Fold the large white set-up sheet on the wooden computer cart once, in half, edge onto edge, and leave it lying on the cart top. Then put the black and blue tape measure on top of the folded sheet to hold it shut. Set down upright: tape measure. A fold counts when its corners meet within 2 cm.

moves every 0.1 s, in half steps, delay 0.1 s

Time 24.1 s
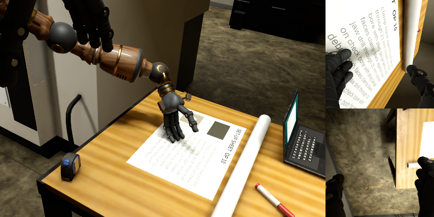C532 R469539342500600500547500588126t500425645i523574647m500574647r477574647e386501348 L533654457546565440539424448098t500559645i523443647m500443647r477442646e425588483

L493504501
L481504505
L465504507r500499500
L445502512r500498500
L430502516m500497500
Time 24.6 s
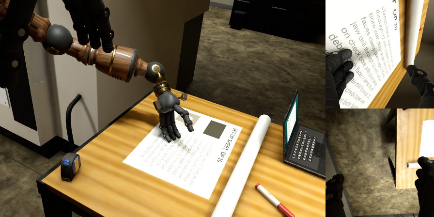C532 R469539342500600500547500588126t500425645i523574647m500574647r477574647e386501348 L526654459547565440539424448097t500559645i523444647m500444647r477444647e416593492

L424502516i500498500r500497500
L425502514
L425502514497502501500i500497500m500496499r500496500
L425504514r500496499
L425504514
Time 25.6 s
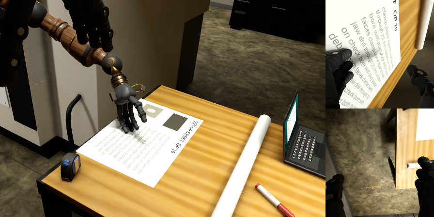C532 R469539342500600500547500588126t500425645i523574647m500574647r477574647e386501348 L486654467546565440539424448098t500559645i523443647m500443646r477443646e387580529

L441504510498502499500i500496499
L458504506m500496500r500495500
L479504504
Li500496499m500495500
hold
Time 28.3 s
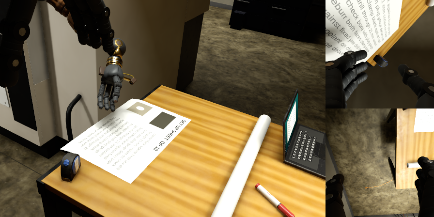C532 R470539342500600500547500588126t500425645i523574647m500574647r477574647e386501348 L461641475499554416549427452050t500540645i523471647m500472646r477472647e392560536

L406534521483504515500t500488500i500503500
L407536515478500500500t500498500
L422532510478496486500t500493498i500506499m500506499r500505499
L440524507477494477500t500498500i500501500m500501500r500501500
L455520505480490474500t500491498i500504499m500503499r500504499
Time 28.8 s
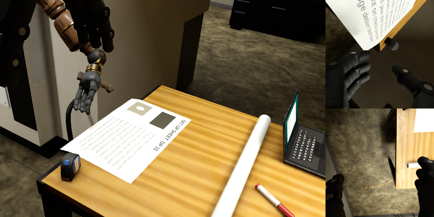C532 R470539342500600500547500588126t500425645i523574647m500574647r477574647e387501348 L440649479502537407546417468035t500529644i523476646m500477646r477477646e381564539

L464520502484486471500t500498500i500498500m500498500r500498500
L465522500488484471500
R497496503 L465524500490482472500t500501501m500498501
R500498504 L463536491494480474500
L463548474497476477500
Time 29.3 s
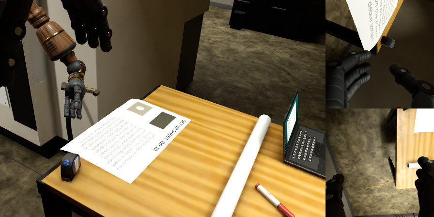C532 R469539342500600500547500588126t500425645i523574647m500574647r477574647e386502348 L431656478524524406526405483034t500527645i523475646m500475647r477475646e367573537

L470556448498476484500
L473554430500478489500
R496498498 L485538428500478485500
R497498497 L497522440499478478500
L506510461498484480500
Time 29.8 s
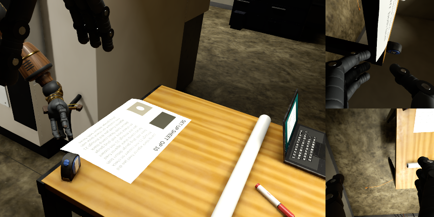C532 R469539343500600500547500588126t500425645i523574647m500574647r477574647e386502348 L425668464546517413515402489034t500527645i523475646m500475647r477475646e350588529

L506504481499490487500
L505502493500494494500
L500500500
R497498501
hold
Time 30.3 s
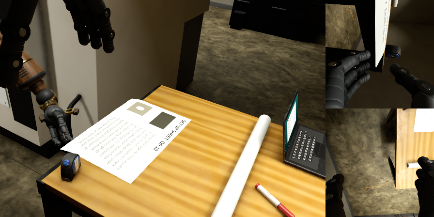C532 R470539342500600500547500588126t500425645i523574647m500574647r477574647e386502348 L427669460553512416507401490034t500527645i523475646m500475647r477475646e345594523

hold
hold
L509504495500502500500t500498500i500501500m500501500
L519508491501504498500t500494498i500503499m500504499r500502499
L524508484t500498499i500501500m500502499r500501500
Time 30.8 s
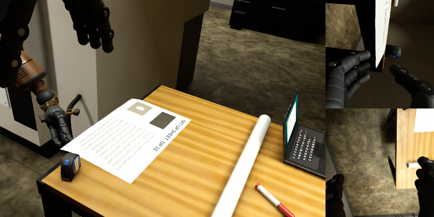C532 R470539342500600500547500588126t500425645i523574647m500574647r477574647e387502348 L429670459552512416506401490032t500525645i523476646m500476647r477475646e347595521

L523504482500502500500t500494499i500503500m500504500r500503500
L519502480t500497501i500506501m500504501r500506501
R498498499 L519500480r500509501
L515500485t500497501m500505500r500504500
L511500489t500496501i500505500m500505500r500505500
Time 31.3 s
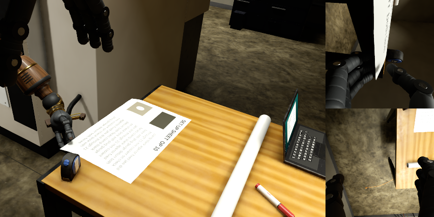C532 R469539342500600500547500588126t500425645i523574647m500574647r477574647e386502348 L434670454552512415506401490022t500521645i523482647m500481647r477483647e349599518

Lt500495500
Lt500494498i500504499m500504499r500505499
Lt500498500i500501500m500501500r500501500
hold
L500498500t500498501i500504500m500504500r500503500
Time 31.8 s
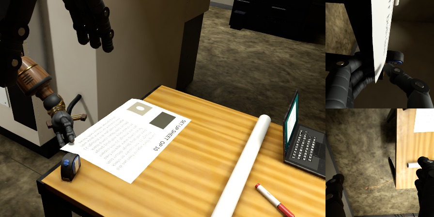C532 R469539342500600500547500588126t500425645i523574647m500574647r477574647e386502348 L435670453552512415506401490013t500516645i523485647m500485647r477486646e349600518

R500500500 Lt500496500i500505500m500505500r500505500
Lt500495500i500505500m500505500
Lt500495500i500505500m500505500r500505500
Lt500495500i500505500m500505500r500505500
Lt500495500i500505500m500506500r500505500
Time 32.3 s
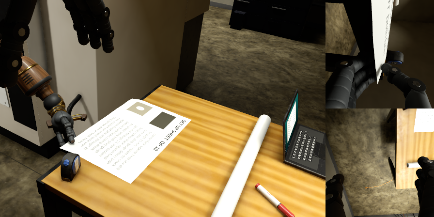C532 R470539342500600500547500588126t500425645i523574647m500574647r477574647e386502348 L435670453552512415506401490001t500511645i523492647m500492647r477492647e349600518

Lt500495500i500506500m500506500r500505500
Lt500494500i500506500m500507500r500505500
Lt500497499i500503500m500505499r500503500
Lt500493497i500502499m500506497r500502499
Lt500488495i500504498m500509496r500504498
L500498500t500486494i500505498m500510496r500505498
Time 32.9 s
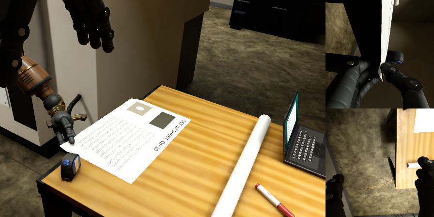C532 R470539342500600500547500588126t500425645i523574647m500574647r477574647e386502348 L435670453552512415506401490000t500510646i523498647m500493649r477498646e349600518

L500492500492500503500
L499482502483500508500r500502499
L500474504476500511500
L502466505470500515500
L504464506467500516500
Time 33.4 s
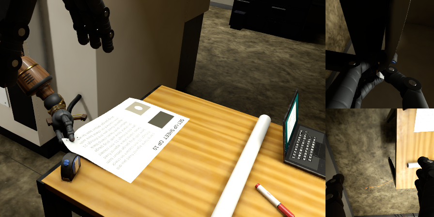C532 R470539342500600500547500588126t500425645i523574647m500574647r477574647e386502348 L435666454551504414513401504000t500507646i523502645m500491649r477502644e350600518

L504464506468498515500
L505464509468498515500
L505464509467500516500
L505464509467500516500
L504464510467498516500
